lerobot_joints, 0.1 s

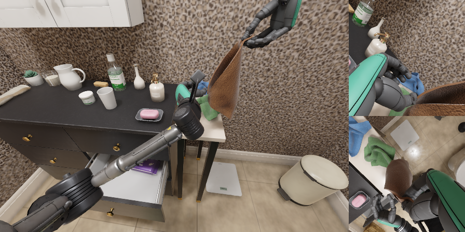R joints 123 15 -88 28 112 -111 97, 614 -129 1195, -16 79 -59, 16 -57 -81, 0, tips 13 43 122, 17 56 125, 3 54 125, -12 49 122, -27 51 110. L joints 47 16 -52 113 -27 -77 139, 599 -12 1039, 80 -57 -20, -58 -82 -1, 30, tips 15 -24 124, 21 -69 125, 4 -70 125, -12 -70 122, -28 -72 109. Torso joints 220. Base. Head 8 32. Camera 156 12 1279, 75 12 -65, 14 -99 -2
{"right_j1.pos": 123.0, "right_j2.pos": 15.1, "right_j3.pos": -88.1, "right_j4.pos": 27.6, "right_j5.pos": 111.9, "right_j6.pos": -111.1, "right_j7.pos": 97.4, "right_grip.pos": 0, "right_thumb_x.pos": 12.6, "right_thumb_y.pos": 43.0, "right_thumb_z.pos": 122.4, "right_index_x.pos": 16.7, "right_index_y.pos": 55.9, "right_index_z.pos": 125.4, "right_middle_x.pos": 3.1, "right_middle_y.pos": 54.3, "right_middle_z.pos": 124.7, "right_ring_x.pos": -12.5, "right_ring_y.pos": 48.6, "right_ring_z.pos": 121.9, "right_little_x.pos": -27.2, "right_little_y.pos": 50.9, "right_little_z.pos": 109.5, "left_j1.pos": 46.6, "left_j2.pos": 15.9, "left_j3.pos": -51.5, "left_j4.pos": 113.1, "left_j5.pos": -26.5, "left_j6.pos": -76.7, "left_j7.pos": 139.2, "left_grip.pos": 31, "left_thumb_x.pos": 15.0, "left_thumb_y.pos": -24.4, "left_thumb_z.pos": 124.4, "left_index_x.pos": 20.9, "left_index_y.pos": -69.2, "left_index_z.pos": 125.3, "left_middle_x.pos": 4.1, "left_middle_y.pos": -69.6, "left_middle_z.pos": 125.2, "left_ring_x.pos": -12.2, "left_ring_y.pos": -70.0, "left_ring_z.pos": 121.8, "left_little_x.pos": -27.9, "left_little_y.pos": -72.0, "left_little_z.pos": 109.4, "t1.pos": 220.2, "forward.pos": 0.0, "left.pos": 0.0, "turn_left.pos": 0.0, "pan.pos": 8.0, "tilt.pos": 32.0}

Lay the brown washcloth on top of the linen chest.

{"right_j1.pos": 123.0, "right_j2.pos": 15.1, "right_j3.pos": -88.1, "right_j4.pos": 27.6, "right_j5.pos": 111.9, "right_j6.pos": -111.2, "right_j7.pos": 97.4, "right_grip.pos": 0, "right_thumb_x.pos": 18.8, "right_thumb_y.pos": 67.9, "right_thumb_z.pos": 110.2, "right_index_x.pos": 19.5, "right_index_y.pos": 38.4, "right_index_z.pos": 118.0, "right_middle_x.pos": 4.2, "right_middle_y.pos": 46.3, "right_middle_z.pos": 120.9, "right_ring_x.pos": -12.5, "right_ring_y.pos": 48.5, "right_ring_z.pos": 121.9, "right_little_x.pos": -27.2, "right_little_y.pos": 50.9, "right_little_z.pos": 109.5, "left_j1.pos": 48.6, "left_j2.pos": 13.9, "left_j3.pos": -52.4, "left_j4.pos": 109.1, "left_j5.pos": -26.6, "left_j6.pos": -76.3, "left_j7.pos": 140.1, "left_grip.pos": 31, "left_thumb_x.pos": 14.9, "left_thumb_y.pos": -24.7, "left_thumb_z.pos": 124.4, "left_index_x.pos": 21.0, "left_index_y.pos": -69.1, "left_index_z.pos": 125.3, "left_middle_x.pos": 4.1, "left_middle_y.pos": -69.6, "left_middle_z.pos": 125.2, "left_ring_x.pos": -12.2, "left_ring_y.pos": -70.4, "left_ring_z.pos": 121.9, "left_little_x.pos": -27.8, "left_little_y.pos": -72.2, "left_little_z.pos": 109.4, "t1.pos": 220.0, "forward.pos": 0.0, "left.pos": -0.1, "turn_left.pos": 0.0, "pan.pos": 8.0, "tilt.pos": 32.0}
